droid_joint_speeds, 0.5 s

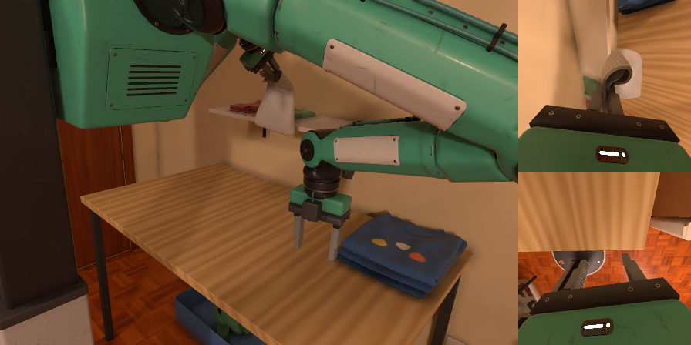R joints 37 66 -82 133 45 -76 62, 314 -276 222, 1 -1 -100, 17 -99 1, 66. L joints 49 20 -46 126 16 -111 -50, 582 87 534, 74 -1 -67, -65 23 -72, 12. Torso joints 879. Base. Camera -223 -611 584, 69 65 -32, 69 -72 4

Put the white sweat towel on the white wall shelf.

[0.00, 0.00, 0.00, 0.00, 0.00, 0.00, 0.00, 0.40, -0.14, 0.12, -0.18, 0.01, 0.24, 0.00, -0.28, 0.93, 0.000, 0.000, 0.000, 0.000]
